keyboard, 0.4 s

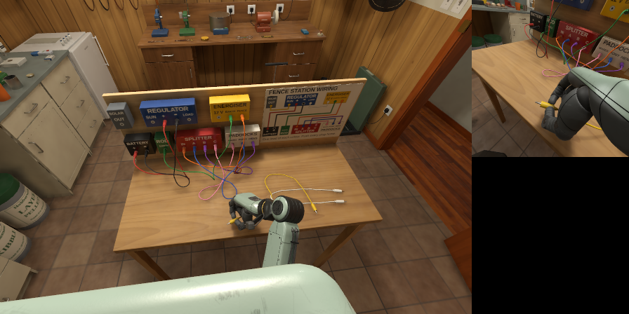R -3 737 346, -34 93 -16, -43 0 90, 0, tips 23 41 129, 25 66 131, 8 54 76, -14 52 67. Base. Head 83 48. Camera 804, 0 74 67, 100 0 0

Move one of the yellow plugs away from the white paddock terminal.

> a41 r4 s29 e3
